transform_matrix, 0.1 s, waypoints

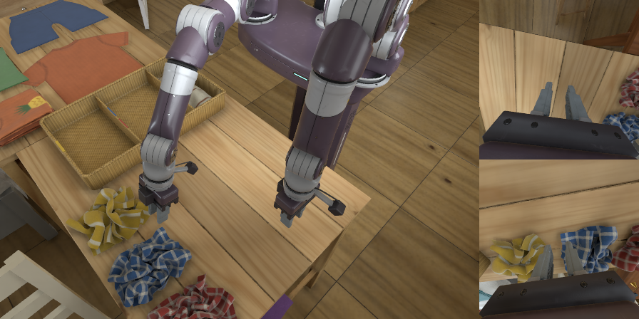R 621 22 76, 24 -1 -97, -3 100 -1, 26. L 399 279 122, 1 0 -100, 100 0 1, 28. Base. Camera 742 462 831, -42 -44 -79, -72 69 -1
right matrix: -0.969 -0.025 0.245 0.621 -0.028 1.000 -0.007 0.022 -0.244 -0.014 -0.970 0.076; gripper: 0.026
left matrix: 0.003 1.000 0.006 0.399 1.000 -0.003 0.001 0.279 0.001 0.006 -1.000 0.122; gripper: 0.028
base: 0.000 0.000 0.000

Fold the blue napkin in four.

right matrix: -0.966 -0.003 0.259 0.633 -0.006 1.000 -0.008 0.027 -0.259 -0.010 -0.966 0.051
left matrix: 0.003 1.000 0.009 0.399 1.000 -0.003 0.001 0.278 0.001 0.009 -1.000 0.122
